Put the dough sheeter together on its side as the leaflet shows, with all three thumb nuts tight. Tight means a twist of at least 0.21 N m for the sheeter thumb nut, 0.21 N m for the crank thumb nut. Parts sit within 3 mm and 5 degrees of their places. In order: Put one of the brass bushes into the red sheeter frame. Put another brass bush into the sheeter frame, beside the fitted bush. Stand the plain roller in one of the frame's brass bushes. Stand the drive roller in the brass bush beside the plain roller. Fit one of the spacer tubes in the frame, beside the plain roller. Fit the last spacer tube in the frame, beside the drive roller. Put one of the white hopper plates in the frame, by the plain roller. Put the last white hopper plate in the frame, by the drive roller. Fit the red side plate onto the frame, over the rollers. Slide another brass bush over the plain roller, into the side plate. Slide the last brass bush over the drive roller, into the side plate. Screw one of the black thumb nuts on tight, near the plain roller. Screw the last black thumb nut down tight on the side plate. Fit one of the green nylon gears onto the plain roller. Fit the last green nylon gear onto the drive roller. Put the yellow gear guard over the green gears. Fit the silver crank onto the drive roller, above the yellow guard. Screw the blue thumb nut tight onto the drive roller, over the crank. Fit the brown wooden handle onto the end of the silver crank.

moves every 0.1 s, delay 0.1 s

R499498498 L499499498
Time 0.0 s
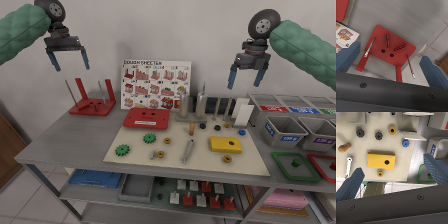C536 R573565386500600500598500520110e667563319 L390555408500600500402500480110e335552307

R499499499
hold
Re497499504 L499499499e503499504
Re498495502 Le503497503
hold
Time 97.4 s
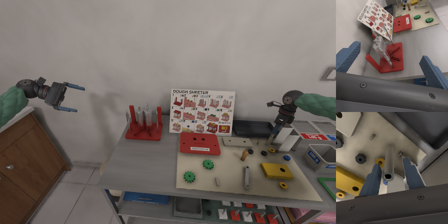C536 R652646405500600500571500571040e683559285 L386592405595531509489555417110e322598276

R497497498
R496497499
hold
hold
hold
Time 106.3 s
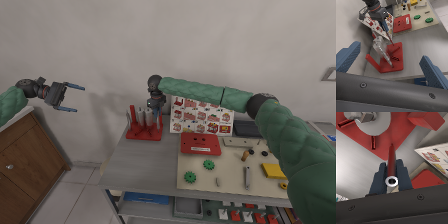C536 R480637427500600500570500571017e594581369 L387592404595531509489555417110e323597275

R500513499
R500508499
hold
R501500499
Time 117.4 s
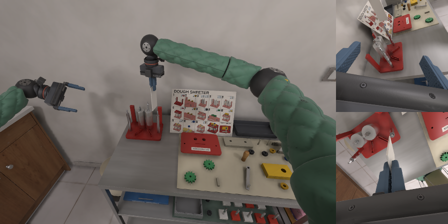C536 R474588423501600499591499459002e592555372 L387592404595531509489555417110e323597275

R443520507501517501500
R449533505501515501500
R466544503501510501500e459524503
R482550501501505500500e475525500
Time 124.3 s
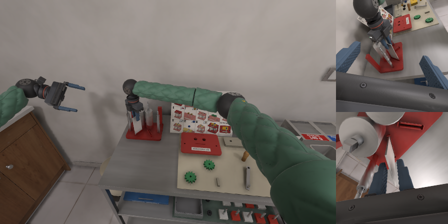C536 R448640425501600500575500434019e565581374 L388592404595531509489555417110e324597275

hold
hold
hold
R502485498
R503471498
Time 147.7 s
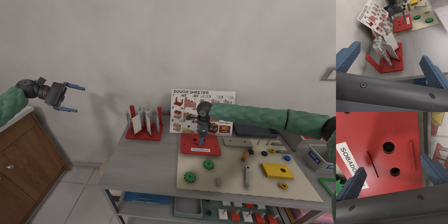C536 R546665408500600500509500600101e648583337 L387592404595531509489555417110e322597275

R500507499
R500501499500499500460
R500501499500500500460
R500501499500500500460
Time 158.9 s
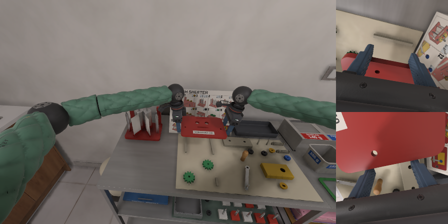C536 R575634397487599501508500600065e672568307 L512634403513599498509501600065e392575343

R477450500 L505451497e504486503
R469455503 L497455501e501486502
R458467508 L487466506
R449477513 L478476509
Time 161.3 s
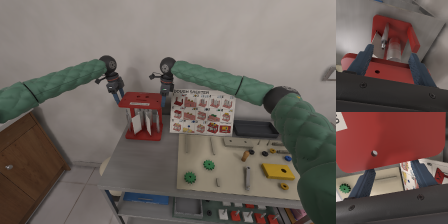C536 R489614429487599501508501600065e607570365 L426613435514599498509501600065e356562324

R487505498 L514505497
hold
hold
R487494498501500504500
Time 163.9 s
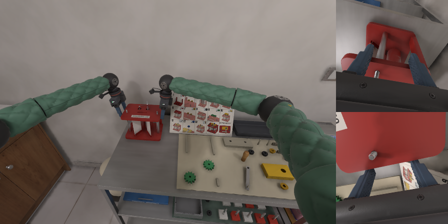C536 R488636430488599501509500600065e605580364 L425636436516599498509501600065e357575323

R501497497 L502499498
R503497498 L500499498
L499499498
hold
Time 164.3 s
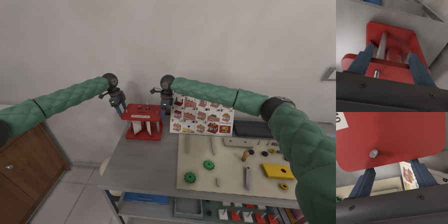C536 R489635429485599501509500600065e607581363 L425636436518598498510500600065e356576323

hold
hold
R502499498 L496498499
R506498498 L493498499
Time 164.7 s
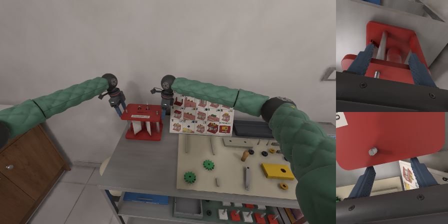C536 R489635429484599502509500600065e607581363 L425636436519598498510500599065e356576323

R509496498 L490496499
R510492498 L490493499
R511484497 L493483499
R514474496500501499487 L496473498500499501500
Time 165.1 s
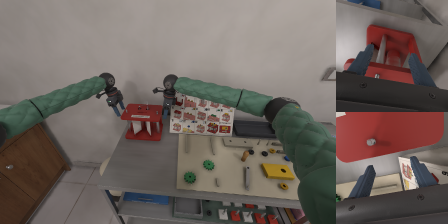C536 R493634429484599502509500600065e610581362 L421635436519598498510501599065e355576322

R527467492500503499500 L494458496499493504500e505480507
R543464487500504499500 L489447493497485507500e504469508
R558472484500506499500 L485444489495475511500
R564485482499506498500e542491476 L483452485492469514500
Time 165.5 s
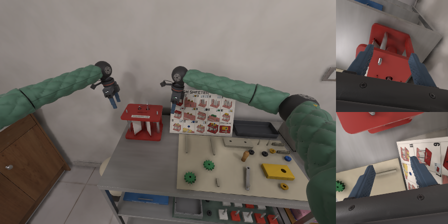C536 R506621425486599503513499599065e621575358 L418617434513599497495503600065e353567321

R567496483499506498500e543494472 L481460482488466515500
R567502483499506498500e542497469 L480465481486465513500
R567507483499507498500e542499466 L480470480484465511500e514479513
R567509483499507497500e539498465 L480473480483465509500e516466512
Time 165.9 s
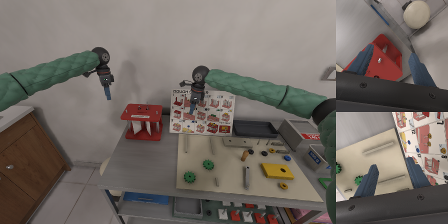C536 R533620419488599503522499598052e640572345 L409601427498598483447513584065e352555323

R566510482499506498500e536498464 L482477480482466506500e517454510
R568511480499506498500e536497461 L482477481482465504500e516455507
R567512479499506498500 L483480481481465501500e515468506
R565512480499506498500 L484481482481465498500e509485504
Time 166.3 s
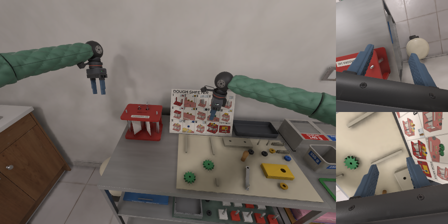C536 R561626412491600503531500595052e659569327 L402592420505591459413524543065e354537323

R565514482499506498500 L484483483482465495500e500503502
R565516483499507497500 L485485485483465493500e492513497
R566515483499507497500 L486488485483465490500e484521490
R565512484499506498500 L488489486485466488500e477528484
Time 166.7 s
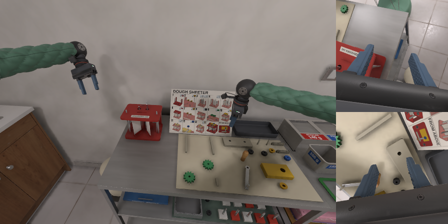C536 R589632405495600503540500592052e672566308 L396585414536577447407535488065e350533319

R565513483499506498500 L488492487487466486500e471531477
R565515483500506498500 L487493488489465485500e467526470
R563517483500506498500 L488497490492466484500e465533464
R561519484499506498500 L488501492495467483500e463552459
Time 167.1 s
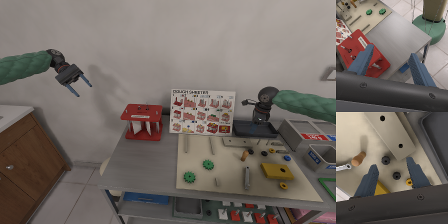C536 R616639399497600502548500588052e681561291 L392582409573557462434545440065e335542306

R557523485499506498500 L486507493497468482500e467563456
R555527486499505499500 L484511494499469483500e470552452
R548533488499505499500 L487515495501476487500e480539462
R541539489499504499500 L492517496502484491500e490534477
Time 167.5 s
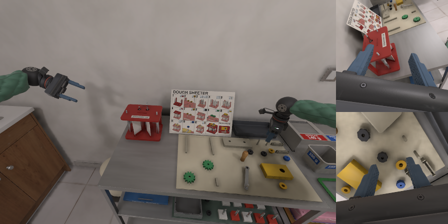C536 R641650394499600501554500584052e685558280 L387586407593537498477553418065e319561285

R528535492500503499500 L497515499501491495500e498527490
R515529495 L499512500501496498500e502519499
R505519497 L499506499501499499500e504515503
R501511497 L499503498e505512506
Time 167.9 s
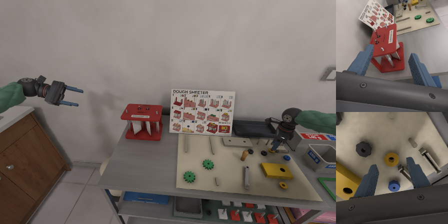C536 R651664391499600500557500582052e685559279 L385591407595531509490555417065e315571277

R499504498 Le505509507
R499501498
hold
L499498499
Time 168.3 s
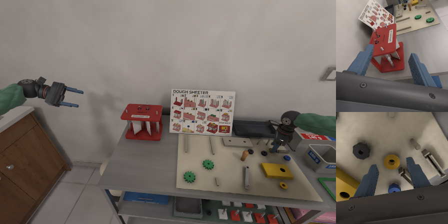C536 R651667391500600500557500582052e685559279 L385592407595531509490555417065e316574276

hold
hold
hold
R499502499
R500506499500500499500
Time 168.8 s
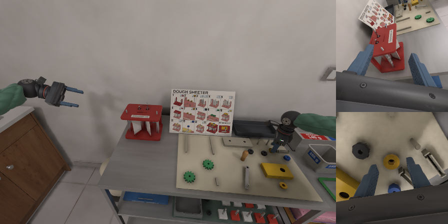C536 R651667391500600500557500582052e685559279 L385592407595531509490555417065e316574276

R500509498
R500509498
R499506499
R499501499500500500460
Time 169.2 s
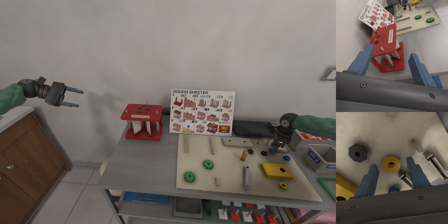C536 R651671391500600500557500582052e685560281 L385592407595531509490555417065e316574276

R499498499500500500460
R499498498500500500460
R499498499501500500460
R499498499501500500471
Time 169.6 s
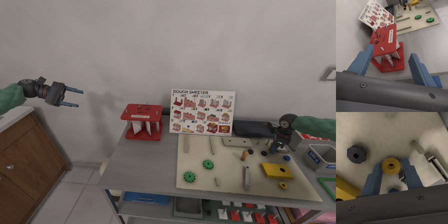C536 R651672391500600500557500582029e685561281 L385592407595531509490555417065e316574276

R499498499500500500500
hold
hold
R499487499
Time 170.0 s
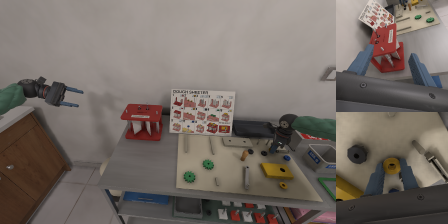C536 R651672391500600500557500582029e685561281 L385592407595531509490555417065e316574276

R497474499
R487458502500497500500
R474449504500494500500
R460450508500492499500
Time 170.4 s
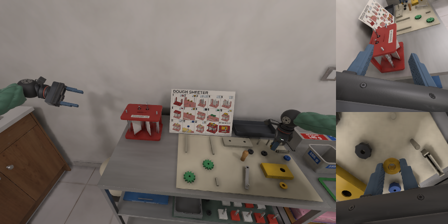C536 R649662391500600500556500583029e685559279 L385592407595531509490555417065e315574276

R451455511500490500500
R445464514500488500500
R443470515500487500500
R440475515499486500500
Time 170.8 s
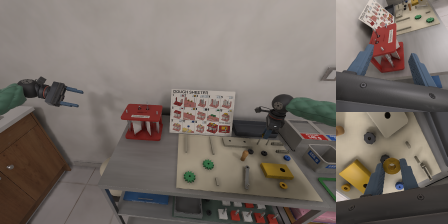C536 R630644396501600501544499590029e684560284 L385592407595531509490555417065e316574277

R439477515500486500500e481513545
R436478515500486500500e479511547
R437479513500486500500e476512548
R437481513500486500500e474512548
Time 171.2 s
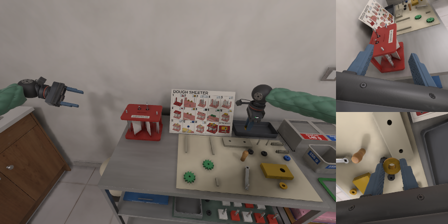C536 R605635402501600500525499597029e678564299 L385593407595531509490555417065e316574276

R438481513500486500500e471510549
R437480515500486500500
R438481514500486500500
R437481514500486501500
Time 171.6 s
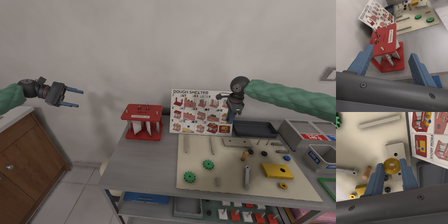C536 R580628408501600500505500600029e668567317 L386592407595531509490555417065e316574276

R439481512500487501500
R439480512500487500500e456503548
R439480513501486500500e454499547
R439481514501486500500
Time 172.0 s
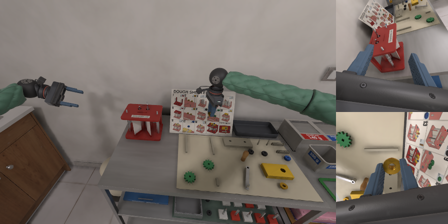C536 R554620414500600500485500599029e653570335 L386593406595531509490555417065e316574275

R437480515500486500500
R439480516500486500500
R440482516500486501500
R439482515501486501500e441496537
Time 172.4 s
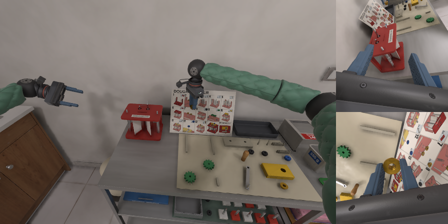C536 R528612421501600500465500594029e634568351 L386592406595530509490555417065e317574275

R440483514501486500500e440493534
R438483515501486500500e437492532
R437484517500486500500
R437487517500486501500
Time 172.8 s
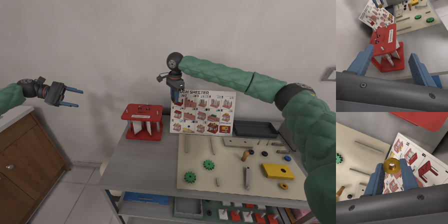C536 R502606427501600500447500585029e612565364 L386592406595530509490555417065e316574275

R437490515501485501500
R437497515501485500500
R438503515501486500500e426499516
R442514514501487501500e431504511
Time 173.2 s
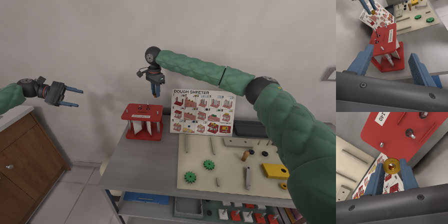C536 R476602434501600500430501571029e586563373 L386592406595530509490555417065e317574275

R449521512501488501500e436509507
R464528509501491500500e449515503
R479530505501495500500e464515501
R493527502
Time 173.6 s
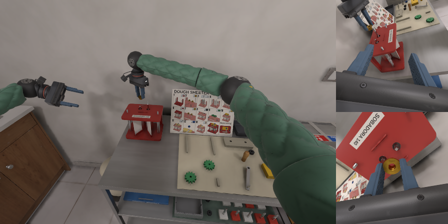C536 R454611440501600500419501559029e565565376 L387593406595530509490555417065e318574275

R499519500
R501511499500500501500
R500507498
R500503498
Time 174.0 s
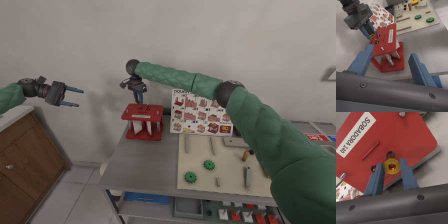C536 R452620440500600500418500557029e562569376 L387592406595531509490555417065e317574274

hold
R501500499
R502499499
hold
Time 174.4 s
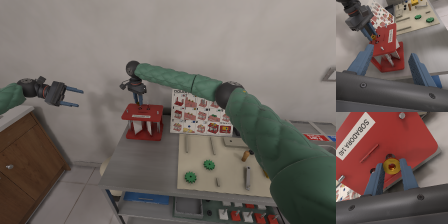C536 R451621440500600500418500557029e562570376 L387592406595530509490555417065e317574275

hold
hold
hold
R502498499
R503499499
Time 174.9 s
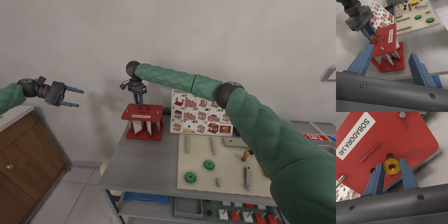C536 R451621440500600500418500557029e562570376 L387592406595530509490555417065e317574275

hold
hold
hold
R502498498
R503499498
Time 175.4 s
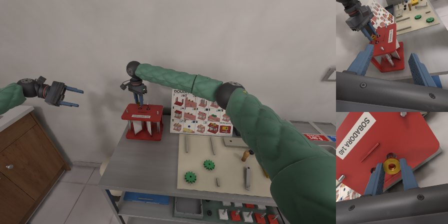C536 R452622440500600500418500557029e562570376 L387592406595530509490555417065e317574275

R503501498
R502503499
R501504499
R501504499
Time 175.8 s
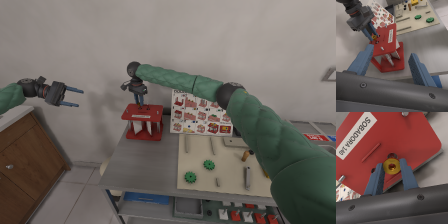C536 R452623440500600500418500557029e563571376 L387592406595530509490555417065e317574275

R501504499
R502504499
R502504499
R502504499
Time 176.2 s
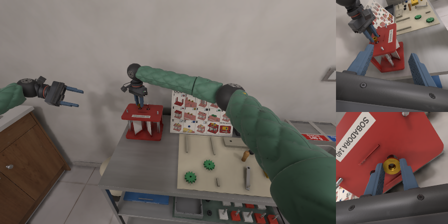C536 R452625440500600500418500557029e563572375 L387592406595530509490555417065e317574275

R501504499
R501504499
R501504499
R501504499
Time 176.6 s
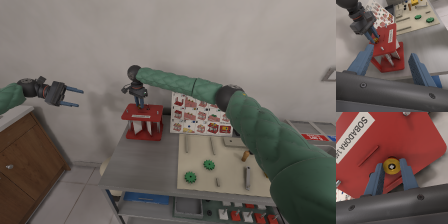C536 R452627440500600500418500557029e563573375 L387592406595530509490555417065e317574275

R501504498
R501504499
R502504499
R502504499
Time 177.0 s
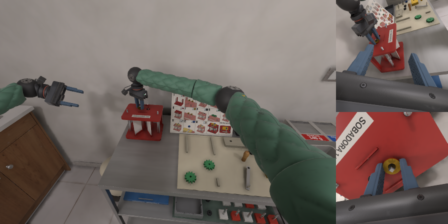C536 R452630440500600500418500557029e563575375 L387592406595530509490555417065e317574275

R501502499
R502498498
hold
R502498499
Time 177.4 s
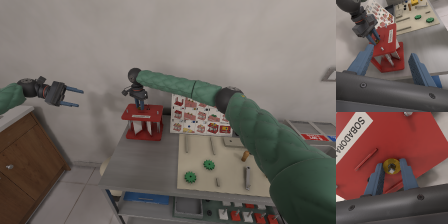C536 R452631440500600500418500557029e562575375 L387592406595530509490555417065e317574275

hold
hold
R501498499500500500514
R501498499500500500512
hold
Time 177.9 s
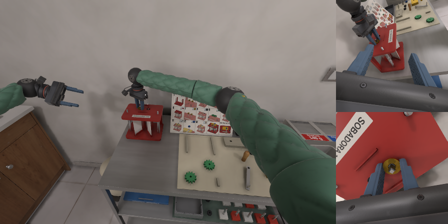C536 R452631440500600500418500557029e563575375 L387592406595530509490555417065e317574275

hold
hold
hold
hold
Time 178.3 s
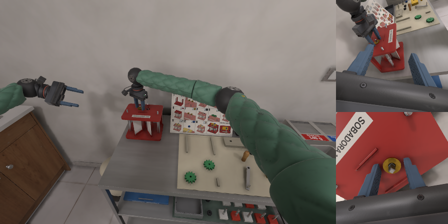C536 R452631440500600500418500557043e563575375 L387592406595530509490555417065e317574275

hold
hold
R501487498
R501473498
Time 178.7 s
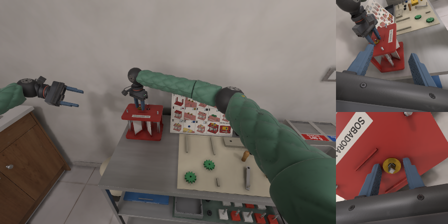C536 R452630440500600500418500557041e563575375 L387592406595530509490555417065e317574275

R504455497
R510447493500500500511
R524446485e517478501
R540456477
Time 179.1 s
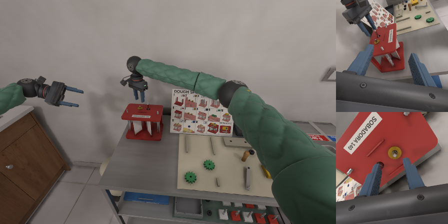C536 R455612438500600501418500557049e565569376 L387592406595530509490555417065e318574274

R553472471
R558487468
R561498467
R561504467e557506483
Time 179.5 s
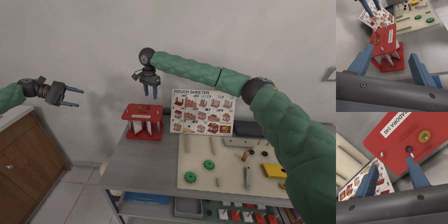C536 R475602427500600501418499557052e586564373 L387592406595531509490555417065e317574275

R561509466
R560510467
R561513466
R560514466
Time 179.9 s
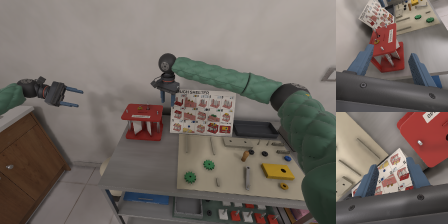C536 R499606414500600501418499557052e612567364 L386592406595530509490555417065e317574275

R560515466
R559516467e550506466
R559517467e549504463
R558519466e548503460
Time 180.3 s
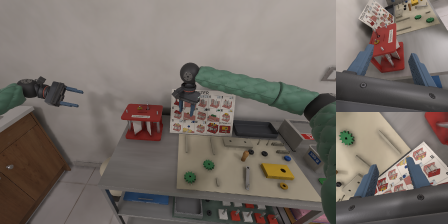C536 R523612400500600501418499557052e636570350 L386592406595530509490555417065e316574275

R558520466
R559519468
R558518468
R558517468
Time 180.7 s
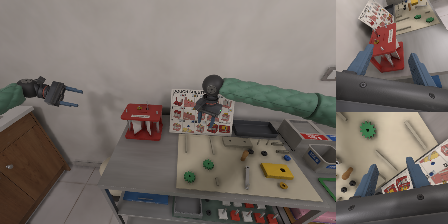C536 R547621387500600501418500557052e657570331 L386592406595530509490555417065e316574275

R558517467
R556517466
R556516466
R556514467
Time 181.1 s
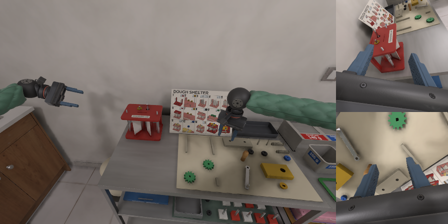C536 R570628374500600501418500557052e674566307 L386592407595531509490555417065e316574276

R557514467
R555516467
R556517468
R557519469
